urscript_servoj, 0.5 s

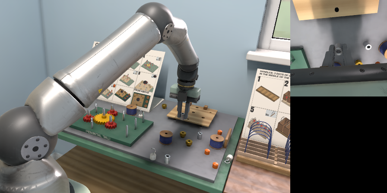R joints 24 53 22 73 -21 58 2, 669 -125 84, 1 0 -100, 0 -100 0, 17. Torso joints 480. Base. Camera -250 -387 539, 84 40 -38, 44 -89 5
servoj([0.4129, 0.9322, 0.3838, 1.2663, -0.3686, 1.0054, 0.0274])
rq_move(216)
set_torso([0.480])
set_base([0.000, 0.000, 0.0000])

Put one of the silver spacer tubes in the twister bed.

servoj([0.2929, 0.7713, 0.3985, 1.4736, -0.3416, 0.9641, 0.2023])
rq_move(255)
